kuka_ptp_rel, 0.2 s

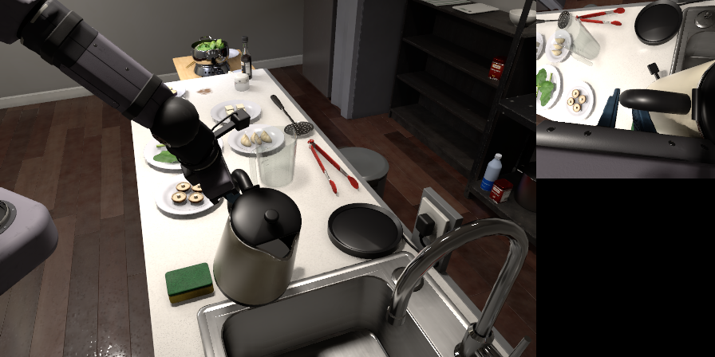R joints 63 20 115 46 40 -53, 372 -328 209, 51 1 -86, -59 -72 -36, 24. Torso joints 960. Camera -159 -691 714, 71 39 -59, 46 -89 -3

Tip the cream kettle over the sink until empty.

PTP_REL {A1 0.57, A2 3.74, A3 -6.31, A4 1.37, A5 -0.37, A6 9.32}
GRIP(0.3)
